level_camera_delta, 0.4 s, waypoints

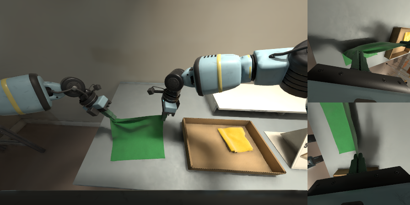R 47 432 318, -17 98 -10, -1 10 100, 2. L -198 428 318, 47 88 -1, 86 -46 -21, 2. Base. Head 0 46. Camera 578, 0 72 70, 100 0 0

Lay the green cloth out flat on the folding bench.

R500577587495500500503 L499584586494488500498 B500500500
